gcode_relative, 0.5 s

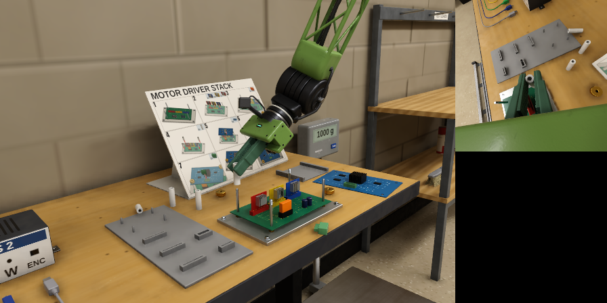R 956 163 910, 46 61 -64, 80 -60 0, 13. Base. Camera 649 840 1157, 41 -88 -26, -91 -41 -5

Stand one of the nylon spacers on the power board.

G91 G1 X0.3 Y-0.1 Z-10.1 A0.0 B0.0 C0.0 S0.0
